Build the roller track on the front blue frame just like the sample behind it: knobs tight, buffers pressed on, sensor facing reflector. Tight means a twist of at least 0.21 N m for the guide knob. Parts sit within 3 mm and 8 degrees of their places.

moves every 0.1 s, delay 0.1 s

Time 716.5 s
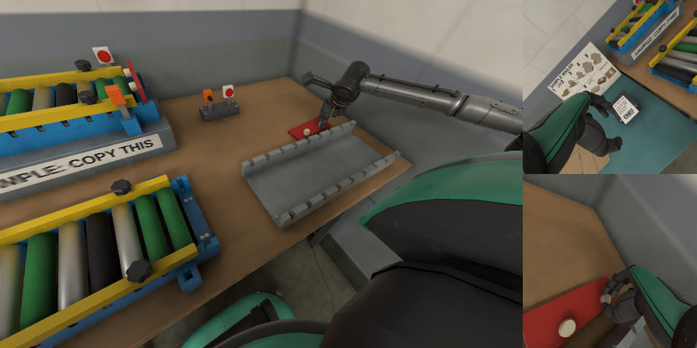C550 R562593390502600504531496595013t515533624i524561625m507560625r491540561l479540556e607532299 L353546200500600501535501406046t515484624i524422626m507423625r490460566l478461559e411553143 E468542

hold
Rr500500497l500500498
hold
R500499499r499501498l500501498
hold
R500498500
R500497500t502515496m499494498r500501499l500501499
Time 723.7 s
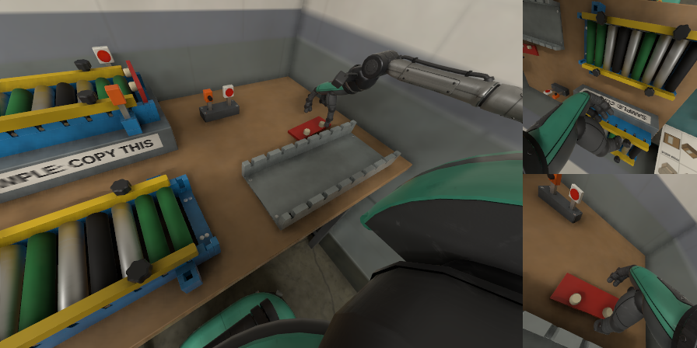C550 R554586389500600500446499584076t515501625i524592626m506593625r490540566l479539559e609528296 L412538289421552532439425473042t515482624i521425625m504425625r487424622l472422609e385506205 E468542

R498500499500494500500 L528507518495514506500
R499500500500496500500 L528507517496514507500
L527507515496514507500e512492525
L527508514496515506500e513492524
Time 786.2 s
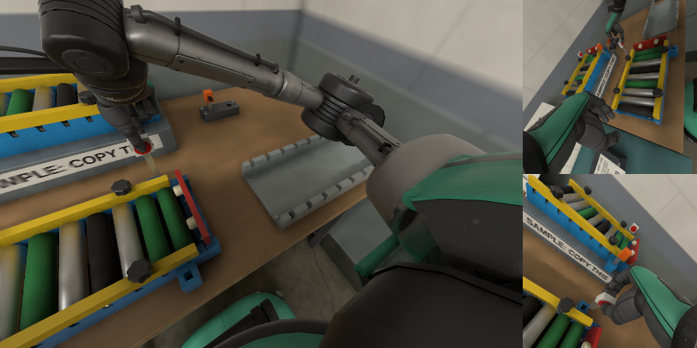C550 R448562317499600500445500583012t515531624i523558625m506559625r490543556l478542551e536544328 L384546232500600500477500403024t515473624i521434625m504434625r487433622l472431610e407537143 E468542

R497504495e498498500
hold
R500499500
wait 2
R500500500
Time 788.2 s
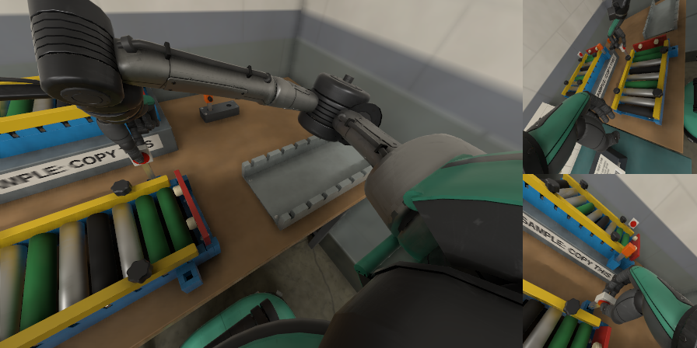C550 R447566316498600501451499587012t516532624i523558626m507558625r490543556l478542551e534544328 L384546232500600500477500403024t515473624i521434625m504434625r487433622l472431610e407536142 E468542

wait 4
R501500499
hold
R501501499
Rt502519493m499492496
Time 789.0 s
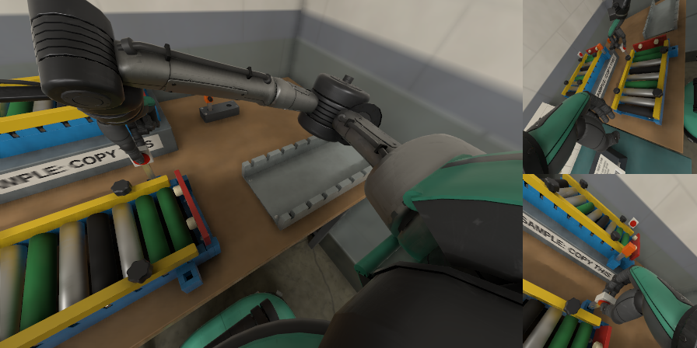C550 R447567315498600501451498587012t516532624i523558626m507558625r490543556l478542551e535544328 L384546232500600500477500403024t515473624i521434625m504434625r487433622l472431610e407536142 E468542

R501500500
R501500500
hold
hold
hold
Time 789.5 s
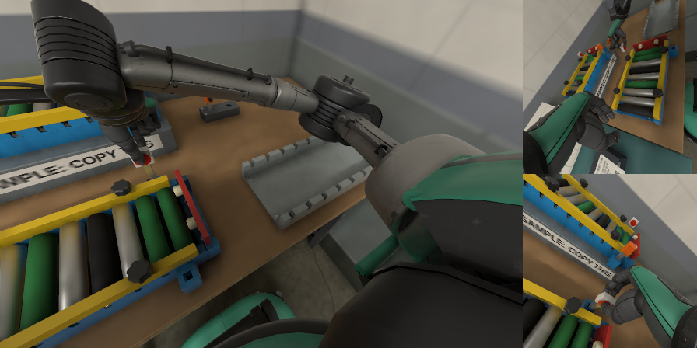C550 R448567315498600501451499587012t516532624i523558626m506558625r490543556l478542551e535544328 L384546232500600500477500403024t515473624i521434625m504434625r487433622l472431610e407536142 E468542

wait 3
R500499499500499500500
R499500499500498500500
hold
hold
R500500500
R500501500
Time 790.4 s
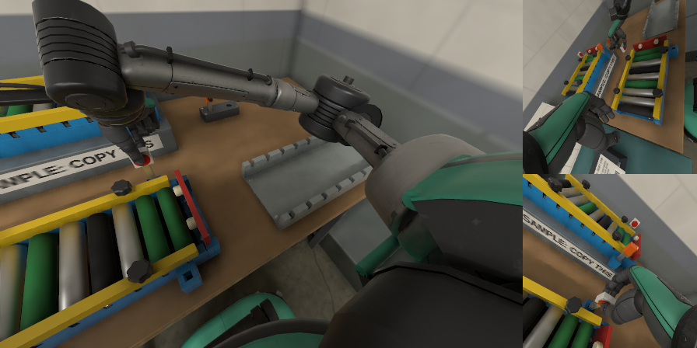C550 R447567315498600501449499586012t516532624i523558626m506558625r490543556l478542551e535544328 L384546232500600500477500403024t515473624i521434625m504434625r487433622l472431610e407536142 E468542

Rt501519494
R501501500
R501501500
R500501500
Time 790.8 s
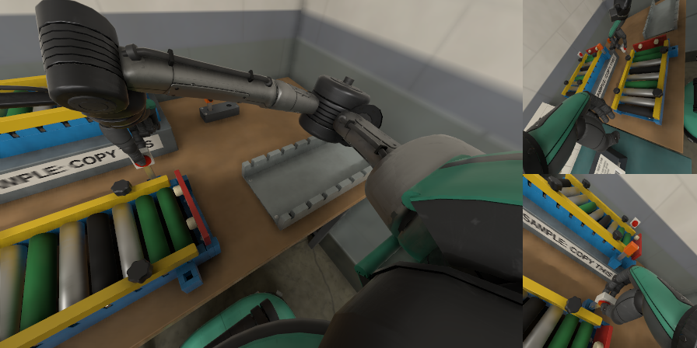C550 R448568315498600501449499586012t515531624i523558626m506558625r490543556l478542551e535544328 L384546232500600500477500403024t515473624i521434625m504434625r487433622l472431610e407536142 E468542

R500501500
hold
R500501500
hold
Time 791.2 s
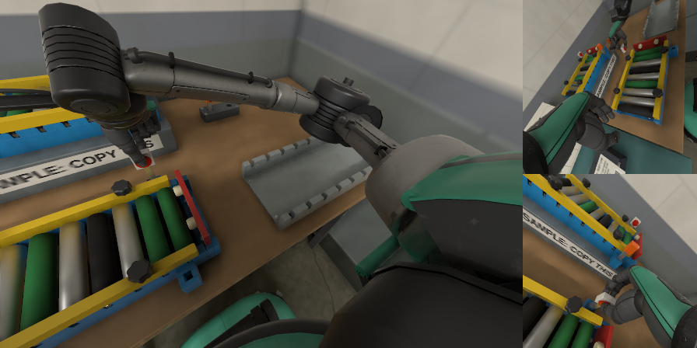C550 R447568315498600501449499586012t515531624i523558626m506558625r490543556l478542551e535545328 L384546232500600500477500403024t515473624i521434625m504434625r487433622l472431610e407536142 E468542

hold
R501500500
R501501499
R500501499
R500501499
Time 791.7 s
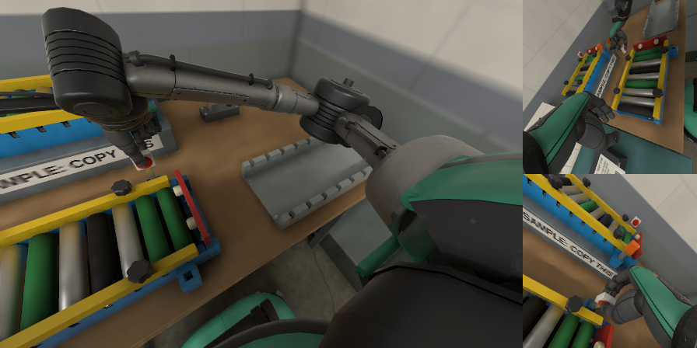C550 R448569315498600501449499586012t515531624i523558626m506558625r490543556l478542551e536545328 L384546232500600500477500403024t515473624i521434625m504434625r487433622l472431610e407536142 E468542

hold
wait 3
R500500500
R500502500
R500503501
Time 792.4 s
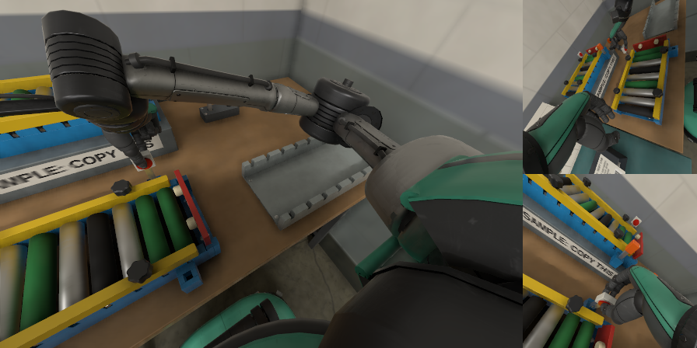C550 R448569315498600501449499586012t515531624i523558626m506558625r490543556l478542551e535545328 L384546232500600500477500403024t515473624i521434625m504434625r487433622l472431610e407536142 E468542

R500503501
R500503500
R500503500
R500503500
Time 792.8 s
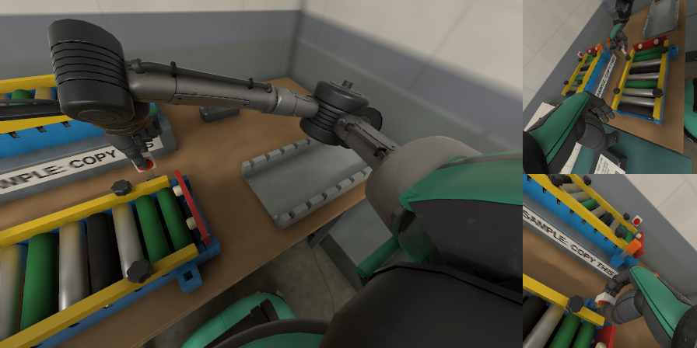C550 R447571315498600501449499586012t515531624i523558626m506558625r490543556l478542551e536546328 L384546232500600500477500403024t515473624i521434625m504434625r487433622l472431610e407536142 E468542

R500503500
R500503500
R501503500
R501502500
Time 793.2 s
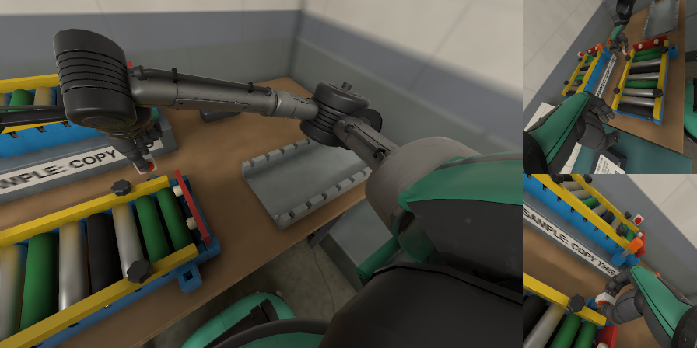C550 R447572315498600501449499586012t515531624i523558626m506558625r490543556l478542551e536547328 L384546232500600500477500403024t515473624i521434625m504434625r487433622l472431610e407536142 E468542

R500502500
R500503500
R500503500
R500504500
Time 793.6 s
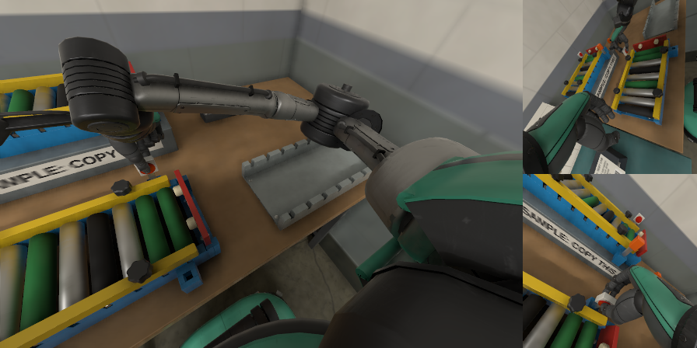C550 R447574315498600501449498586012t515531624i523558626m506558625r490543556l478542551e536547328 L384546232500600500477500403024t515473624i521434625m504434625r487433622l472431610e407536143 E468542

R500505500
R501506500
R500500500
hold
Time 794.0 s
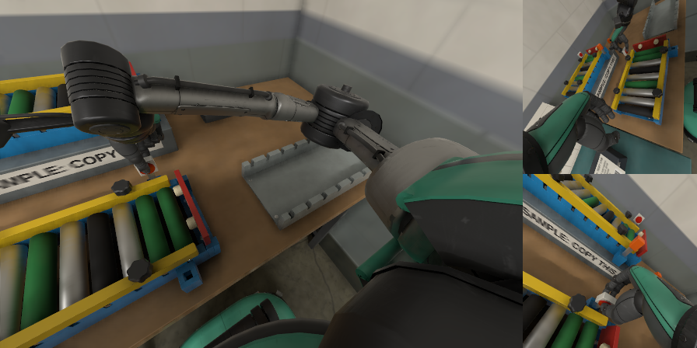C550 R447574315498600501449498586011t515531624i523558625m506558625r490543556l478542551e536548328 L384546232500600500477500403024t515473624i521434625m504434625r487433622l472431610e407536143 E468542

hold
hold
hold
hold
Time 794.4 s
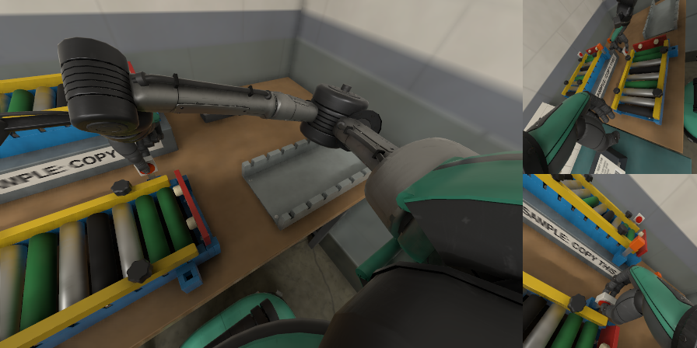C550 R447574315498600501449499586012t515531624i523558625m506558625r490543556l478542551e536547328 L384546232500600500477500403024t515473624i521434625m504434625r487433622l472431610e407536143 E468542

Rt501511497i499494498m500496498
R501500500t500501500i500499500m500499500
Rt500499500i500501500m500501500
Rt500499500i500502500m500502500
R500501500t500499500i500502500m500502500
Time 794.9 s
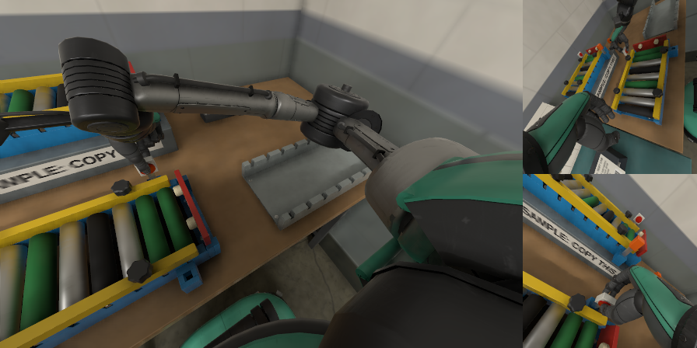C550 R447574315498600501449499586015t515529625i523559626m506560625r490543556l478542551e536547328 L384546232500600500477500403024t515473624i521434625m504434625r487433622l472431610e407536143 E468542

Rt500498500i500503500m500503500
Rt500493500i500510500m500508500r500499502l500499502
Rm500509500r500500504l500499503
Rt500496500r500499504l500499503
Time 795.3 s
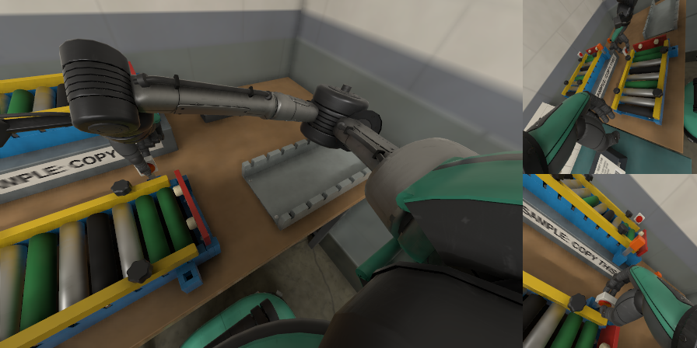C550 R447574315498600501449499586026t515525625i523566626m506566625r490543557l478541552e536547328 L384546232500600500477500403024t515473624i521434625m504434625r487433622l472431610e407536142 E468542

Rr500497504l501497504
Rr500497504l501498503
Rt500501500r500498504l501499503
Rr500500502
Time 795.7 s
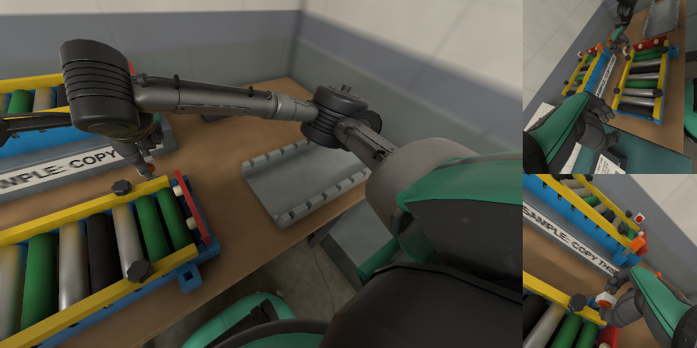C550 R447574315498600501449499586032t515523625i523570626m506570625r490540563l479538557e536548328 L384546232500600500477500403024t515473624i521434625m504434625r487433622l472431610e407536143 E468542

Rr500500502
Rl500500501
Rr500500502l500500501
hold
R500498500l500501501
R500495500
R500491500
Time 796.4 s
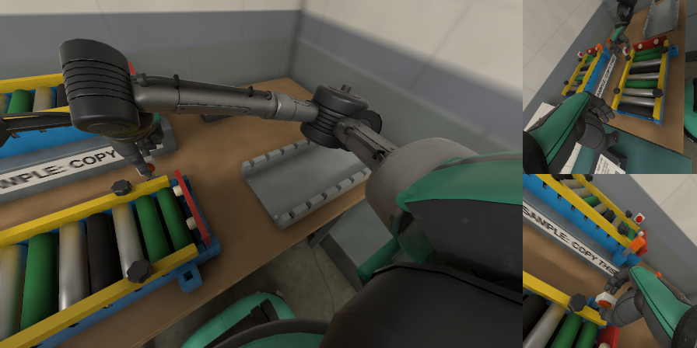C550 R447574315498600501449499586032t515523625i523570626m506570625r490540566l479539559e536547328 L384546232500600500477500403024t515473624i521434625m504434625r487433622l472431610e407536142 E468542

R501488500
R501485500
R500483499e498489501
R500483499e499484502
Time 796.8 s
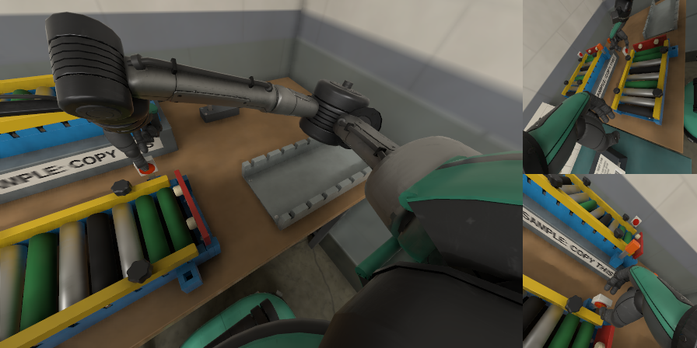C550 R448569315498600501449498586032t515523625i523570626m506570625r490540566l479539560e535545328 L384546232500600500477500403024t515473624i521434625m504434625r487433622l472431610e407536142 E468542

R500485499e500483502
R500489500e500488502
R500491501
R500495501
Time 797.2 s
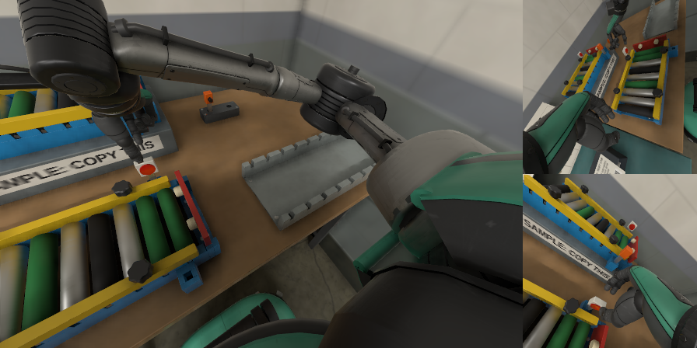C550 R447563315498600501449498586032t515523625i523570626m506570625r490540566l479539560e535539329 L384546232500600500477500403024t515473624i521434625m504434625r487433622l472431610e407536143 E468542

R500497500
hold
hold
hold
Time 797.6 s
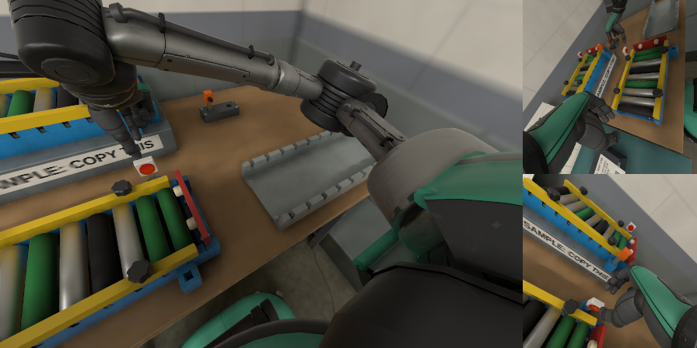C550 R447561315498600501449499586032t515523625i523570626m506570625r490540566l479539560e535539329 L384546232500600500477500403024t515473624i521434625m504434625r487433622l472431610e407536143 E468542

Rt500499500i500502500
Rt500492501i499510501m499492495
Rt500480501i496522501m499479480
Rt500471499i495528499m499476464
Rt500473497i494524497m500485462
Ri495514497m500496474
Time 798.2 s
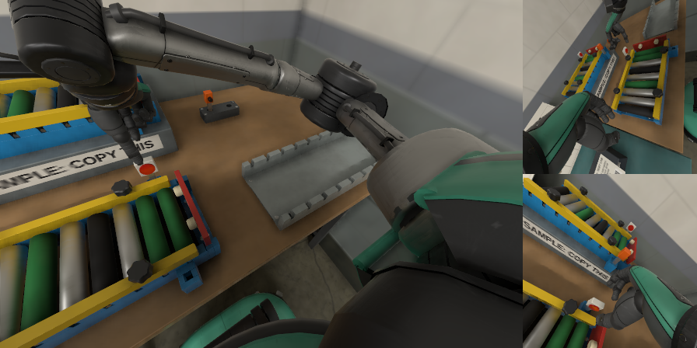C550 R447561315498600501449499586050t515505626i520592627m505549604r490540566l479539560e535539329 L384546232500600500477500403024t515473624i521434625m504434625r487433622l472431610e407536143 E468542

Rm501499487
Rm501498493
hold
R501499501t501509502i500497501
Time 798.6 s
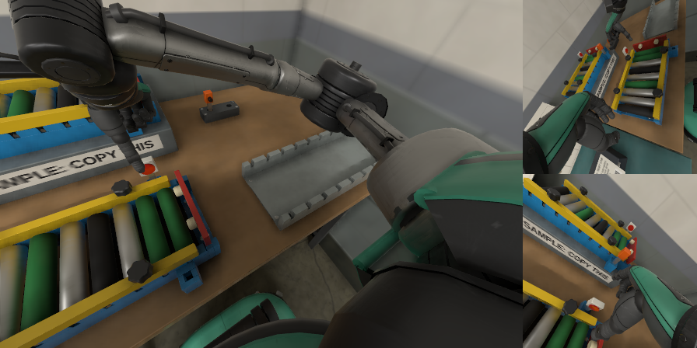C550 R447561315498600501449499586071t515489623i515605624m506544576r490540566l479539560e535539329 L384546232500600500477500403024t515473624i521434625m504434625r487433622l472431610e407536143 E468542

R504499506500502501500t501515502i500492502
R509499511499504502500t500517501i500488501
R515498516499506503500t500512500i500489500
R519498521499508503500t500511500
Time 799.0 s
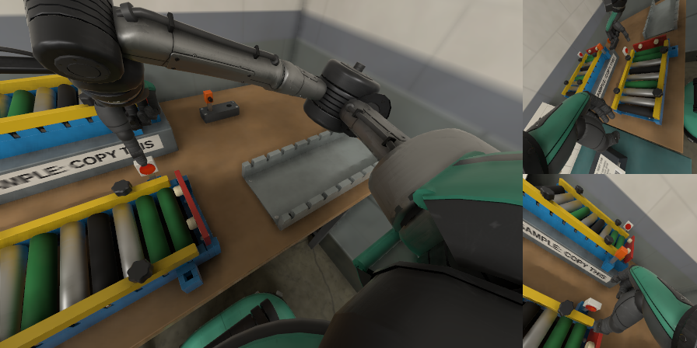C550 R449561318497600500452498588052t515502625i515596627m506543574r490540566l479539560e537539329 L384546232500600500477500403024t515473624i521434625m504434625r487433622l472431610e407536143 E468542

R521496525498510503500t500508500i500492499
R521495527498510503500t500508500i500488500
R522495527498510504500i500488500e526499500
R523496526498511504500i500495500e526498499
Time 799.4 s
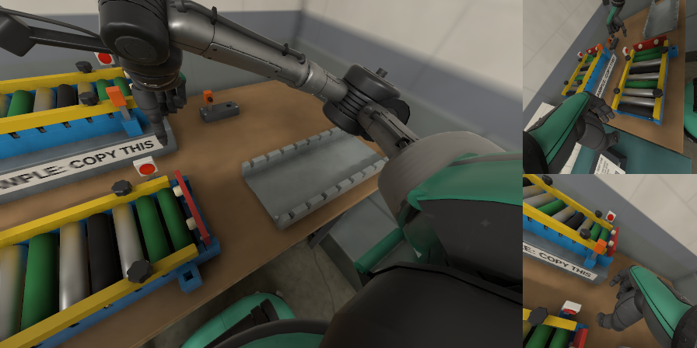C550 R458559328492600499464498593035t515514624i515584625m506543574r490540566l479539560e547540330 L384546232500600500477500403024t515473624i521434625m504434625r487433622l472431610e407536142 E468542

R522496524499511504500t500502500i500496500
R519497522499510504500t500502500
R515498521499510503500i500496500
R512499521499511503500t501509499i501489499m500500498r500501498l500500498
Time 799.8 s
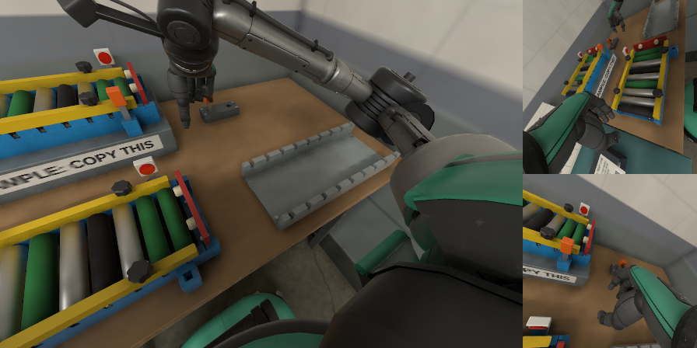C550 R467558338485599498480499598028t515517624i515576625m506543574r490540566l479539560e558540329 L384546232500600500477500403024t515473624i521434625m504434625r487433622l472431610e407536143 E468542

R510500522500512503500t500503500i500497500m500501500r500501500l500499500
R508500523501514503500t499499500i499503500
R505500522501515503500t499496500r500500501l500500501
R502501523501515503500
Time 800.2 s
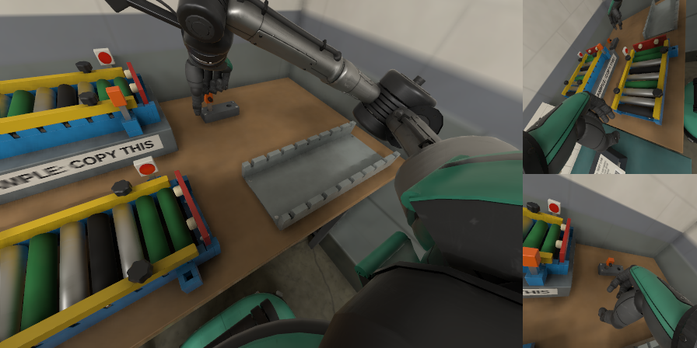C550 R471558348480598501498499600022t515521624i516572625m506544574r490541566l479539559e561541328 L384546232500600500477500403024t515473624i521434625m504434625r487433622l472431610e407536142 E468542

R500502523502515503500t500499500i500501500
R500502523502515503500
R500502522502515503500e492498502
R499502520502515504500
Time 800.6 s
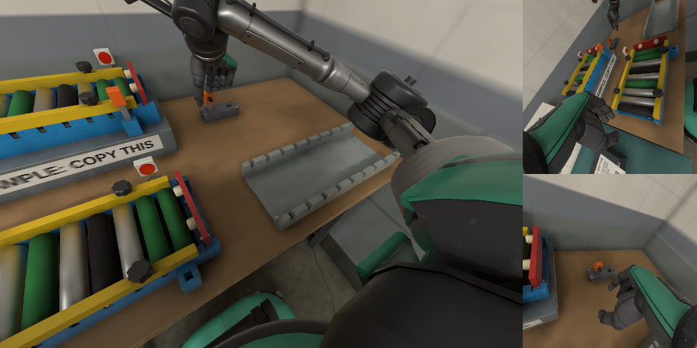C550 R471558359476597507521498598026t515518624i515575625m506544574r490540566l479539560e558542329 L384546232500600500477500403024t515473624i521434625m504434625r487433622l472431610e407536142 E468542

R498501520502514504500
R498501520501514503500
R498501519501515503500
R498501520502515503500
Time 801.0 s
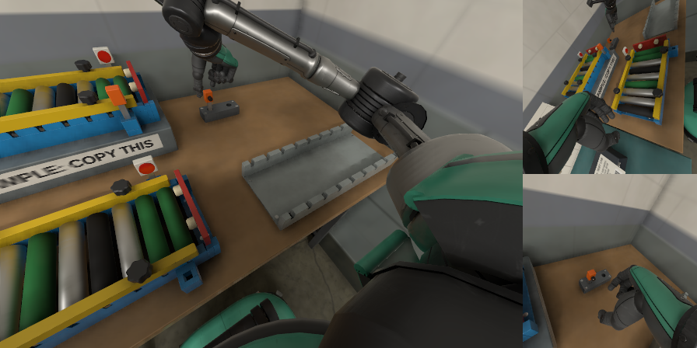C550 R471559368474595515542498591026t515518624i515575625m506544574r490540566l479539560e553541329 L384546232500600500477500403024t515473624i521434625m504434625r487433622l472431610e407536142 E468542

R498502524502515503500
R498504526502515503500
R497505524502515503500
R496505520502515503500
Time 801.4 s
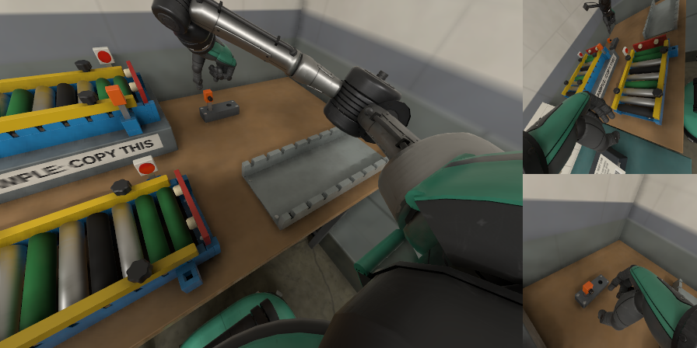C550 R470560378474594523562498579026t515518624i515575625m506544574r490540566l479539560e546541329 L384546232500600500477500403024t515473624i521434625m504434625r487433622l472431610e407536143 E468542

R496505516502514504500
R496507513502514503500e484498498
R496509510502513502500
R496510508502511502500
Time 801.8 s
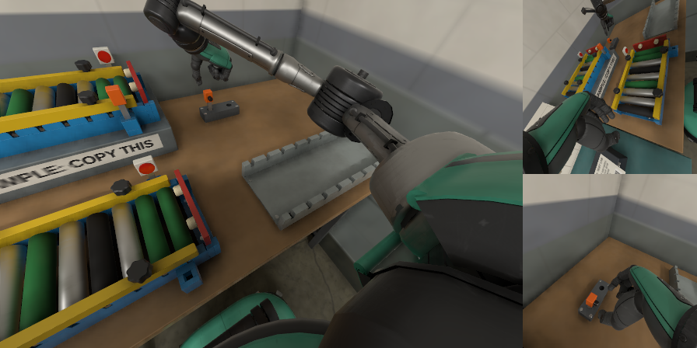C550 R468563386475592530577500563026t515518624i515575625m506544574r490540566l479539560e538541329 L384546232500600500477500403024t515473624i521434625m504434625r487433622l472431610e407536142 E468542

R496511506502508501500
R496509504502506501500
hold
R500501500
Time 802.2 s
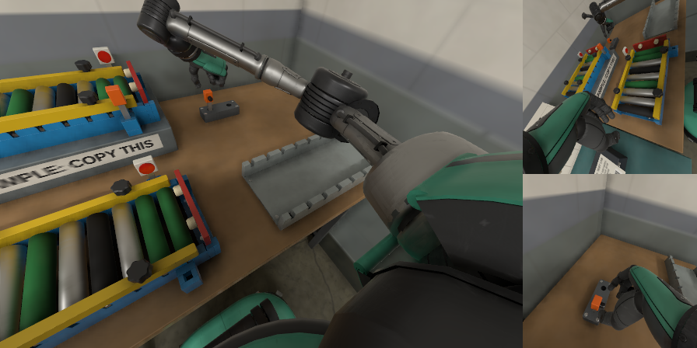C550 R466567389478591536585500552026t515518624i515575625m506544574r490540566l479539560e532542328 L384546232500600500477500403024t515473624i521434625m504434625r487433622l472431610e407536142 E468542

hold
hold
Rt500501500
R500501501t500503500i500498500
R500502502t501509499i501491499m500500498r500500498l500500499
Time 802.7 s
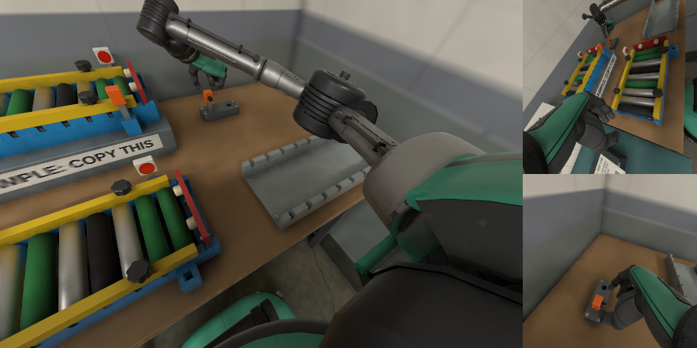C550 R466567390478590536585500552026t515519624i515575625m506544574r490540566l479539560e532542328 L384546232500600500477500403024t515473624i521434625m504434625r487433622l472431610e407536142 E468542

R499503502500500499500t500503500i500497500m500499500r500499500l501500500
R499504502t501509499i501492499m500500498r500500498l500500498
R499505502t499496501i499504501m500500501r500500501l500500501
R499505502501501500500
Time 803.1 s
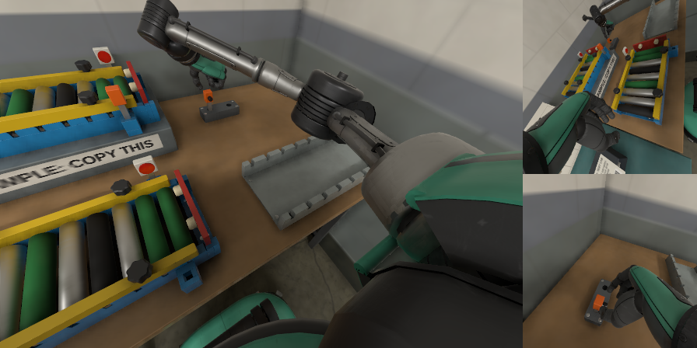C550 R466569391479591536585499552015t516526624i516568625m506544573r490540565l479539558e531542327 L384546232500600500477500403024t515473624i521434625m504434625r487433622l472431610e407536142 E468542

R499505502
R499505502500500499500t500498500i500501500
R500504502500500499500
R500504502
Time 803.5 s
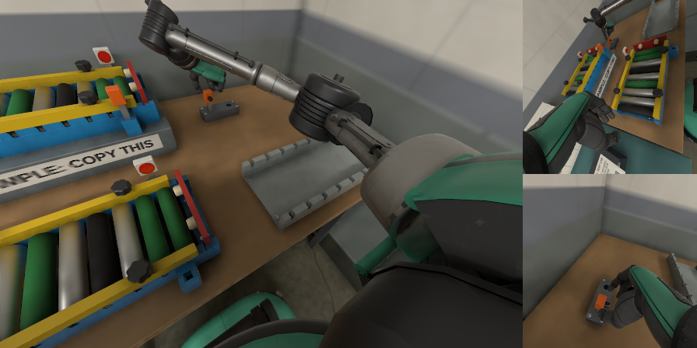C550 R465571392480591537586498551023t515521625i515573626m506544574r490540566l479539560e530543327 L384546232500600500477500403024t515473624i521434625m504434625r487433622l472431610e407536142 E468542

R500505502
R500505501
R499505501
R499505501
